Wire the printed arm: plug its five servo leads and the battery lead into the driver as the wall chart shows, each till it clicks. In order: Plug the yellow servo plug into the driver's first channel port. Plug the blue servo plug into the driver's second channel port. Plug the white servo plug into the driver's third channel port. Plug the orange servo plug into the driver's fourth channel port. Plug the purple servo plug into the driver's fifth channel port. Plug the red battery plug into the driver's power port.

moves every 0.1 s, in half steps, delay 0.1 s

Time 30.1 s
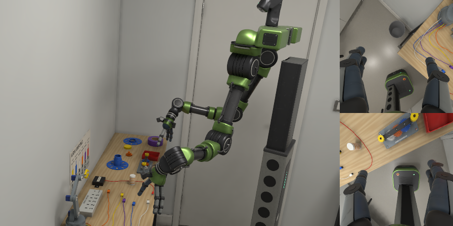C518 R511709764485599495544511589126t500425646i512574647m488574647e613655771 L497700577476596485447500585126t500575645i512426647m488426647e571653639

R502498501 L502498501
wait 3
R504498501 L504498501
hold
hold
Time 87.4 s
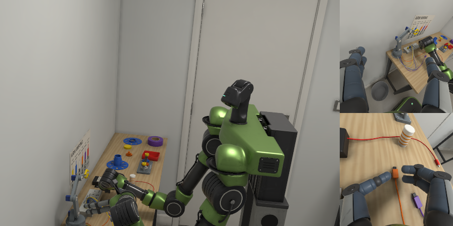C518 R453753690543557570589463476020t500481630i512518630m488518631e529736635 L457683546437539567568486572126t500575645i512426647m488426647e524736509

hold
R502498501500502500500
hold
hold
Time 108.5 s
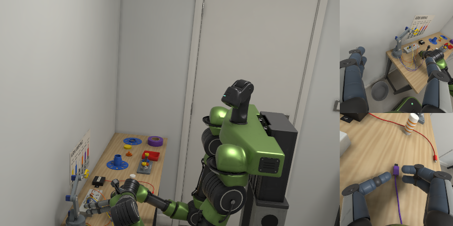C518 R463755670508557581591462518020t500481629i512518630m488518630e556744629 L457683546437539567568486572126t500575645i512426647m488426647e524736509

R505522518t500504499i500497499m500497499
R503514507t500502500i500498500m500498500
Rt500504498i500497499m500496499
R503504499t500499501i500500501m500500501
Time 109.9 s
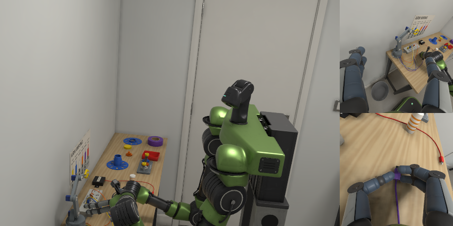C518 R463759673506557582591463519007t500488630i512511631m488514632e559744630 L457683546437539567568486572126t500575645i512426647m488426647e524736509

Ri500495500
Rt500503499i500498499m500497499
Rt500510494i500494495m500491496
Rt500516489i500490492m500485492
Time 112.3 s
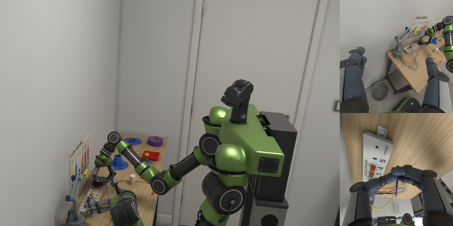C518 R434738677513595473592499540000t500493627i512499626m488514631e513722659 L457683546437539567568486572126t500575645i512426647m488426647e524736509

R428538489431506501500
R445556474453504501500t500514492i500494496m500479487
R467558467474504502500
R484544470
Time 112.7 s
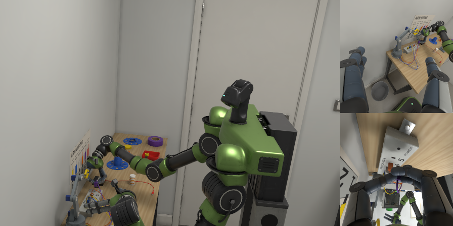C518 R423743675513579440592512536000t500493627i512499627m488514631e506710668 L457683546437539567568486572126t500575645i512426647m488426647e524736509

hold
Rt500510494i500496497m500481488
Rt500506497i500499499m500483490
Rt500504499i500501500m500485492
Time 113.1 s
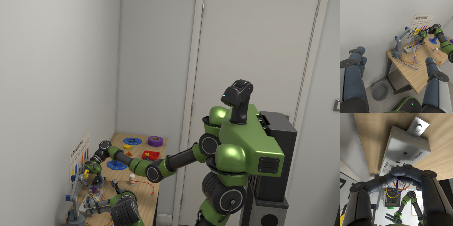C518 R422748672512578438593513535000t500493628i512499627m488515632e505710667 L457683546437539567568486572126t500575645i512426647m488426647e524736509

hold
hold
hold
hold
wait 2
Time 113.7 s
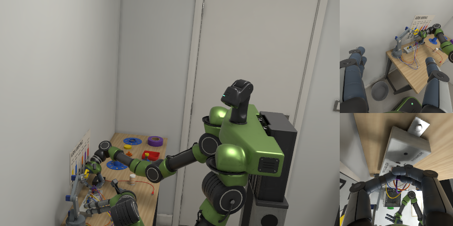C518 R422748672512578439593513535000t500491629i512500628m488514632e505710667 L457683546437539567568486572126t500575645i512426647m488426647e524736509

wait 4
R501500498499496504500
R501504498498494506500
R501506498
R503506499
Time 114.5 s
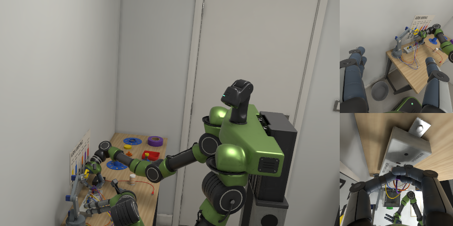C518 R422748672512578438592515536000t500491629i512500628m488514632e505710667 L457683546437539567568486572126t500575645i512426647m488426647e524736509

R503506499
R503506499
R501506498
R501506498
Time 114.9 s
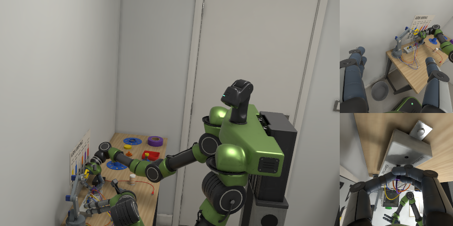C518 R422750672512578438591516537000t500491629i512500628m488514632e505710668 L457683546437539567568486572126t500575645i512426647m488426647e524736509

R501506498
R501508498
R501510498t500507496i500498498m500484489
R502514497t500509495i500496498m500483489
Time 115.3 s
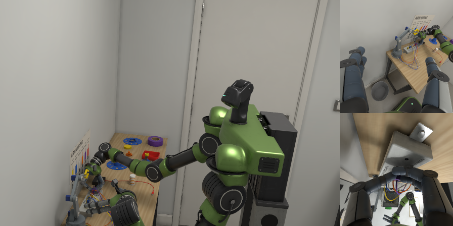C518 R421751672511578438591516537000t500491629i512500628m488514632e505710668 L457683546437539567568486572126t500575645i512426647m488426647e524736509

R502516497t500511494i500495497m500481488
R502516497t500513492i500494496m500480487
R502518497t500514491i500493495m500479486
R502516497t500515490m500478485
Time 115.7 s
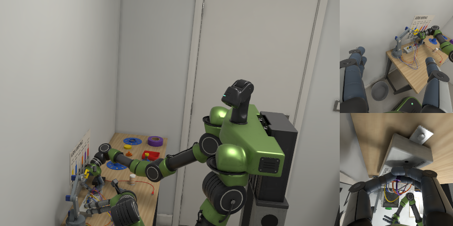C518 R421752672511578438591516537000t500492629i512499627m488514631e505710668 L457683546437539567568486572126t500575645i512426647m488426647e524736509

hold
Rt500514491
hold
hold
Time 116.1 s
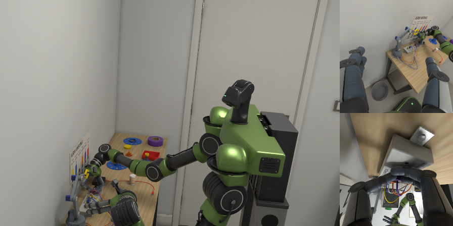C518 R421752672511578438591516537000t500492628i512498627m488515631e505709668 L457683546437539567568486572126t500575645i512426647m488426647e524736509

R504506498
R504498498t500511494i500495496m500482489
Rt500504498i500498499m500493497
R502496497t500499500i500501500m500501500
Rt500498500i500502500m500502500
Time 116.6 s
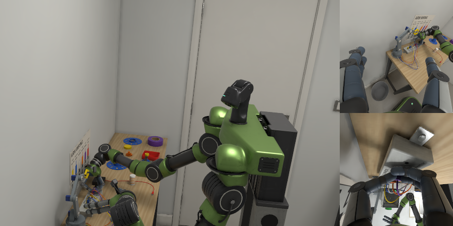C518 R421752672511578438591516537000t500492628i512498627m488515631e505710668 L457683546437539567568486572126t500575645i512426647m488426647e524736509

Rt500496500i500504500m500503500
R504498498t500496500i500505500m500504500
Rt500492501i500515502m500507499
Ri500515503m500504499
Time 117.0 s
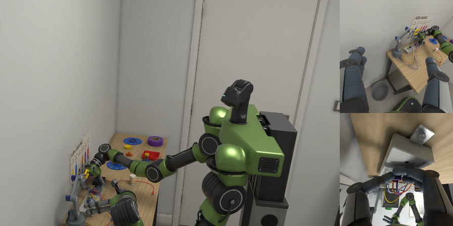C518 R421752672512578438591516537006t500487628i512503627m488519632e505710667 L457683546437539567568486572126t500575645i512426647m488426647e524736509

Rt500495501i500512503m500500499
Ri500507502m500496500
R503496499i500505502
R504484508t500499500i500505502
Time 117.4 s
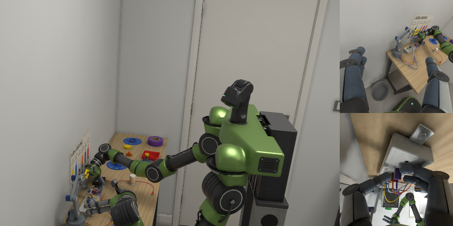C518 R421752672511578438591516537019t500482629i512515629m488520631e505710667 L457683546437539567568486572126t500575645i512426647m488426647e524736509

R510466517502498501500i500505502
R528442527510494507500i500502501
R545428529521486515500i500499500
R557436523538476526500
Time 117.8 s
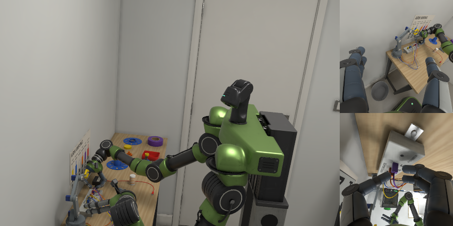C518 R424746675511580441590517539021t500481629i512519631m488518631e506710668 L457683546437539567568486572126t500575645i512426647m488426647e524736509

R558450511549468534500
R557464503559462538500
R556470497562460541500
R556474497563458539500
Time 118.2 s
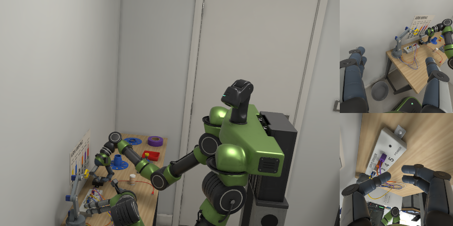C518 R433738678502594467578519560020t500481629i512518631m488518631e513719664 L457683546437539567568486572126t500575645i512426647m488426647e524736509

R556474497564458537500
R557476498564460537500
R557476498566460538500
R559476499567460537500
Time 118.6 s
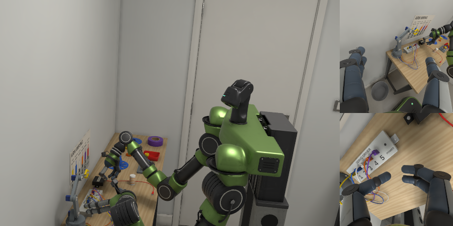C518 R442734679482598502557508581020t500481629i512518631m488518631e522728657 L457683546437539567568486572126t500575645i512426647m488426647e524736509

R559476499566462534500
R565474501559466531500
R568472504551472525500
R552478502533482516500
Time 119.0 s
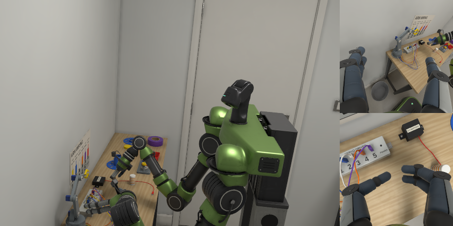C518 R451730680459586531539486591020t500481629i512518631m488518631e535737648 L457683546437539567568486572126t500575645i512426647m488426647e524736509

hold
hold
hold
R502500501500500500500
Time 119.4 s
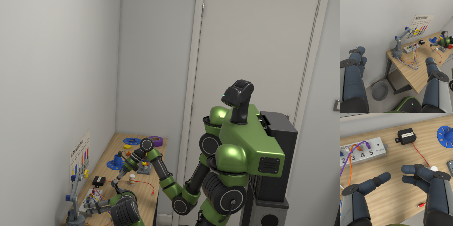C518 R456728680453580537535478591020t500481629i512518631m488518631e541739644 L457683546437539567568486572126t500575645i512426647m488426647e524736509

hold
hold
R503496499 L503496499
R501488498e500488500 L503488499e500488500
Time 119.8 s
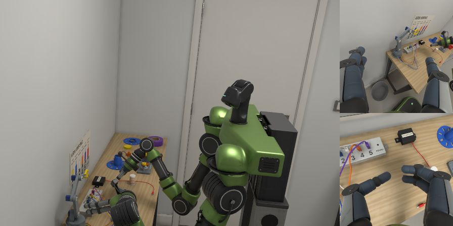C518 R456728680453580537535478591020t500481629i512518631m488518631e541739644 L457683546437539567568486572126t500575645i512426647m488426647e524736509

R501474498e500476500 L503476499e500476500
R503460499e500460500 L503460499e502460501
R503448499e497450501 L503448499e497450501
R503436499e492444504 L503436499e490442498
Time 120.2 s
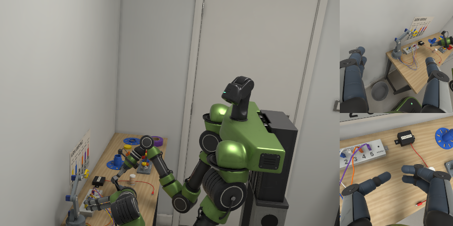C518 R456724680453580537535478591020t500481629i512518631m488518631e541736645 L457678546437539567568486572126t500575645i512426647m488426647e524733509

R503434499e492444504 L503434499e490442498
R500438500e493444503 L501438498e492444497
R502444501e497446501 L501442498e497446501
R502444501e499446502 L503444499e500446500
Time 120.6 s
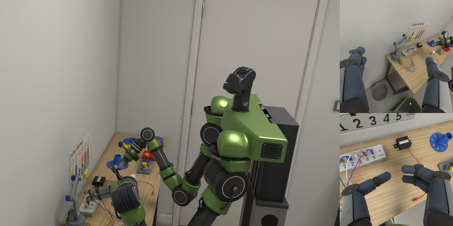C518 R456713680453580537535478591020t500481629i512518631m488518631e540727645 L457668546437539567568486572126t500575645i512426647m488426647e523724508

R503444499e500446500 L503444499e499446502
R503446499e500446500 L502448501e502446501
R501446498e500446500 L502448501e502446501
R501446498e500446500 L503446499e502446501
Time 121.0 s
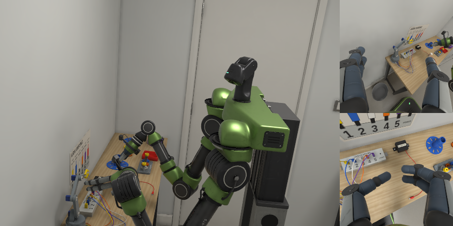C518 R456704680453580537535478591020t500481629i512518631m488518631e540718645 L457659546437539567568486572126t500575645i512426647m488426647e523714508

R503444499e497444501 L503442499e498444499
R503444499e500446500 L503444499e500446500
R503444499e500446500 L503446499e500446500
R503444499e500446500 L503446499e500446500
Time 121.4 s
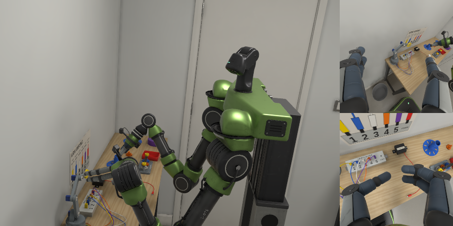C518 R456695680453580537535478591020t500481629i512518631m488518631e540709645 L457649546437539567568486572126t500575645i512426647m488426647e523705508

R502446501e500446500 L503444499e500446500
R502448501e501446498 L503446499e502446501
R502456501e505448496 L503454499e509450504
R503466499e508458496 L503468499e512460504
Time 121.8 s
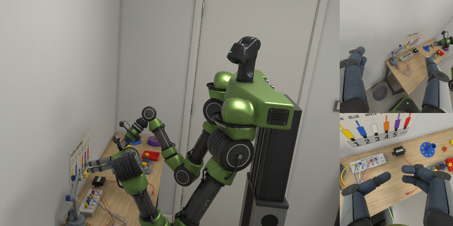C518 R456686680453580537535478591020t500481629i512518631m488518631e540700645 L457641546437539567568486572126t500575645i512426647m488426647e523696508

L503482499
hold
hold
hold
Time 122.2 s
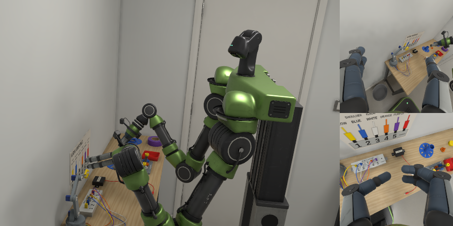C518 R456683680453580537535478591020t500481629i512518631m488518631e542694644 L457638546437539567568486572126t500575645i512426647m488426647e525691509

B500499501
B499494502
B497487504
B495480507
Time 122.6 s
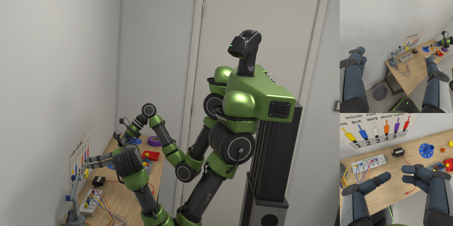C518 R455683681453580537534478591020t500481629i512518631m488518631e541694645 L457638546437539567567485573126t500575645i512426647m488426647e525691509

B494474509
B493468511
B492462513
B492457516
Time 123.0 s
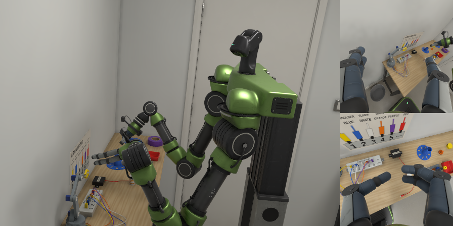C518 R456683689452580536532478592020t500481629i512518631m488518631e543694655 L462638555435539565565486574126t500575645i512426647m488426647e529691519

B491452518
B489447519
B488443520
B488439522
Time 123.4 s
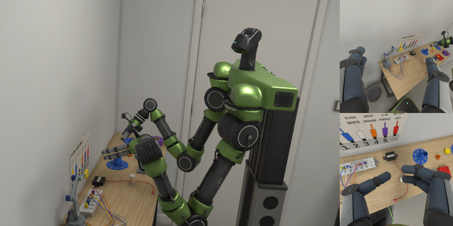C518 R455683703450580533527478594020t500481629i512518631m488518631e544694673 L468638569431539561561485578126t500575645i512426647m488426647e537691536

B487436523
B486433524
B486431524
B487430525
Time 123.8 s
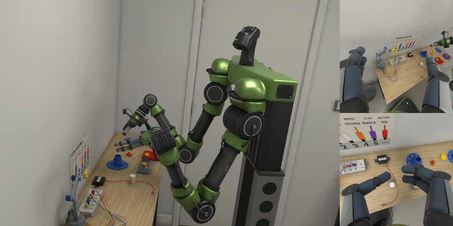C518 R453683722448580529520478595020t500481629i512518631m488518631e544694697 L476638590427539556555486582126t500575645i512426647m488426647e547691560

B487430525
B486429525
B486430525
B486432524
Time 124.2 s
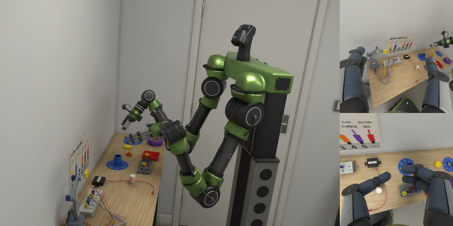C518 R449683743446580525513478597020t500481629i512518631m488518631e542694724 L482638612423539550549486586126t500575645i512426647m488426647e555691588

R503498499 B486434524
B487435523
B488438522
B489443520
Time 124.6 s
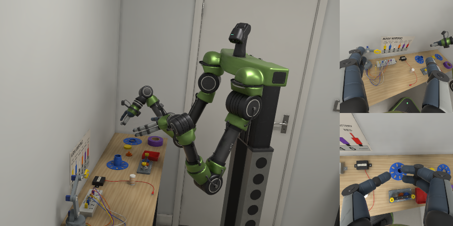C518 R445683761444580521506478597020t500481629i512518631m488518631e538694750 L487637634419539545543486589126t500575645i512426647m488426647e562691615

B489447519
B490452517
B491457516
B492462513
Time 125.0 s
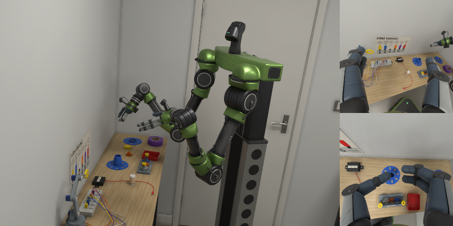C518 R440683776443580518500478598020t500481629i512518631m488518631e534694770 L489637651417539540538486592126t500575645i512426647m488426647e565691637

B493468511
B495474509
B496481507
B497487505
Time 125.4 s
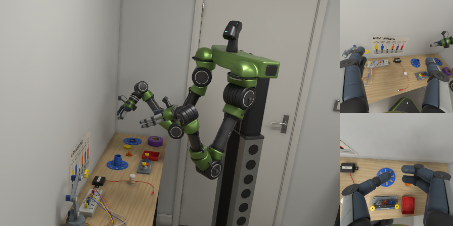C518 R437683783443580516497478598020t500481629i512518631m488518631e530694782 L490637660416539538535486593126t500575645i512426647m488426647e566691650

hold
hold
hold
hold
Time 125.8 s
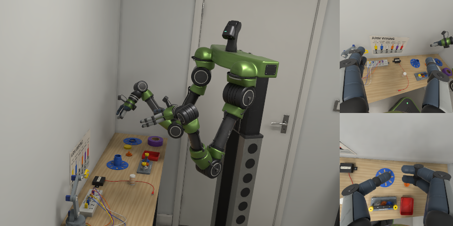C518 R437683785442580516496478598020t500481629i512518631m488518631e530694785 L490638662416539537534486593126t500575645i512426647m488426647e567691653

hold
L502498504
hold
hold
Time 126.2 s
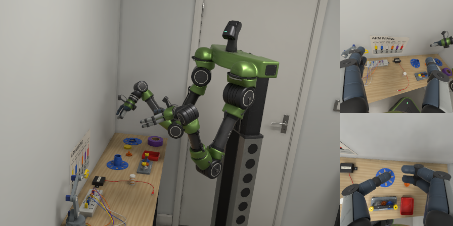C518 R437683785442580516497478598020t500481629i512518631m488518631e530694785 L490638661416539537534486593126t500575645i512426647m488426647e567691653

hold
R518512481500498500500t500501500i500498500m500498500
R537526460499494502500t500502499i500498499m500498499
R564546432499482504500t500506497i500495498m500496498
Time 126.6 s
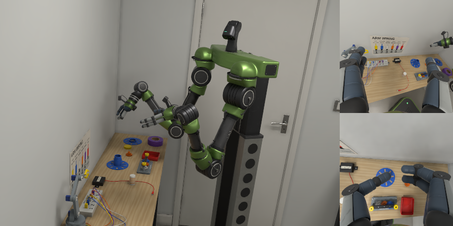C518 R438684783442580516496478597019t500481629i512517631m488517631e530695785 L490638661416539537534486593126t500575645i512426647m488426647e567691653

R584560414499466509500t500502499i500498499m500498499
R597570402498446510500t500504499i500496499m500496499
R601574397497432515500t500498502i500501501m500501501
R602576395496422517500i500502501
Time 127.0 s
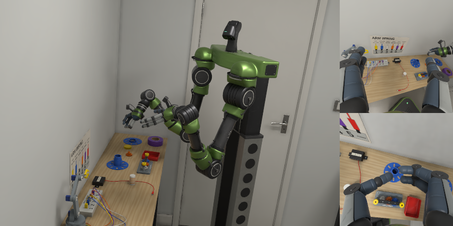C518 R451694769437577502476478595011t500485628i512514630m488514629e548699782 L490638661416539537534486593126t500575645i512426647m488426647e567691653

R600578394496416517500
R600578394496414517500
R600578394496414517500
R600578394494414515500
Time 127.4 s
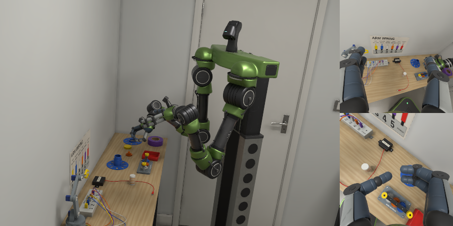C518 R468707750436571470438475574016t500483629i512516631m488516630e569699781 L490638661416539537534486593126t500575645i512426647m488426647e567691653

R600576394494414515500
R599576393496414517500
R596576394496414517500
R597578392496416517500
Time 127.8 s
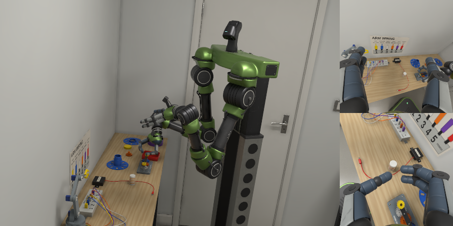C518 R484720731451564441413468537016t500483629i512516631m488516630e579697784 L490638661416539537534486593126t500575645i512426647m488426647e567691653

R595580395495422514500
R586590401496434512500
R572598414498450510500
R548600438498470506500
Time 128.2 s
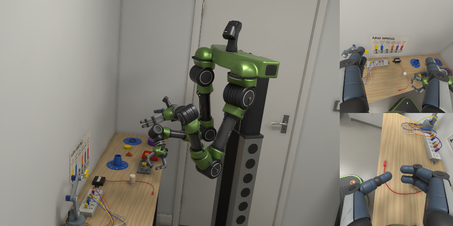C518 R500734713476559423408461499016t500483629i512516631m488516630e578697788 L490638661416539537534486593126t500575645i512426647m488426647e567691653

R523590463
R507560483500494500500
R502530494
hold
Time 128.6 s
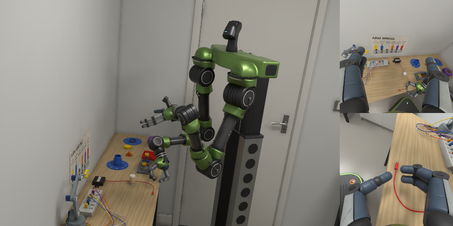C518 R505747707482558421409460491016t500483629i512516631m488516630e574698790 L490638661416539537534486593126t500575645i512426647m488426647e567691653

hold
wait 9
R499500502
hold
hold
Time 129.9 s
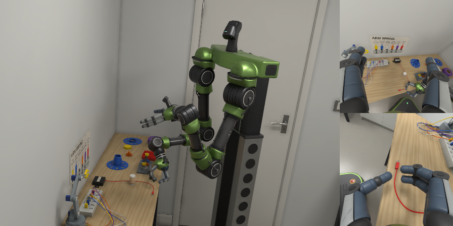C518 R505748707483559421409460490016t500483629i512516631m488516630e574698789 L490638661416539537534486593126t500575645i512426647m488426647e567691653

hold
R502500501
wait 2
R495512482500506500500
R487526462500512500500
R483538444500514500500
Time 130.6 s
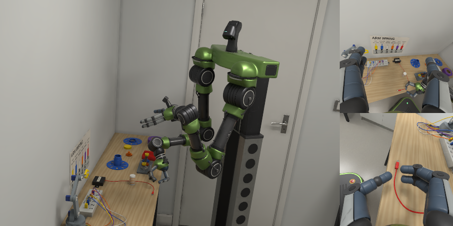C518 R504749706482559421409460491016t500483629i512516631m488516630e573698789 L490638661416539537534486593126t500575645i512426647m488426647e567691653

R482542441500512500500
R486540454
R491536472t500503500i500497500m500497500
R496524488t500504498i500497499m500497499
